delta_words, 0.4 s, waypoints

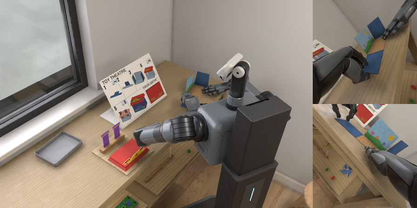R 406 1223 1645, -11 99 5, -93 -13 35, 31, tips 58 103 74, 34 145 94, 6 157 97, -22 146 95. L 195 1174 1510, -5 94 35, 13 35 -93, 21, tips 16 -29 123, 25 -67 124, 6 -67 124, -13 -40 67. Base. Camera 1196, 0 61 79, 100 0 0

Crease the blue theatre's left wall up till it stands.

R down 9 away 1 tipnear 1 tipright 2 close 4t500500500i500497503m500495507r500497503 L down 4 away 5 tipaway 0 open 6t501506501i500500500m500500500r500500500 B500500500
